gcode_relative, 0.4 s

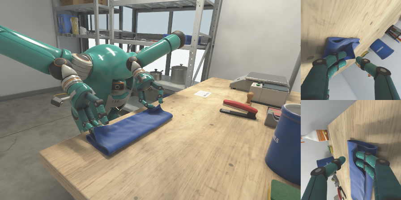R 476 -408 953, 83 0 -55, -55 0 -83, 25, tips 0 -22 146, 12 20 147, -12 20 147. L 489 -148 953, 79 -28 -54, 61 47 64, 22, tips 0 21 146, 12 -19 147, -12 -18 146. Camera 830 -675 1191, -54 77 -34, 80 59 7

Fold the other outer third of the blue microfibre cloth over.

T1 G91 G1 X-22.2 Y-0.9 Z12.9 A0.0 B7.7 C-0.1 S38.4
T1 M100 (thumb) 0.0 -5.3 0.2
T1 M100 (index) 0.0 4.9 0.0
T1 M100 (middle) 0.0 4.9 0.0
T2 G91 G1 X-21.1 Y0.3 Z13.0 A-0.1 B7.2 C0.0 S38.3
T2 M100 (thumb) 0.0 5.9 0.4
T2 M100 (index) 0.0 -6.5 0.1
T2 M100 (middle) 0.0 -6.3 0.2
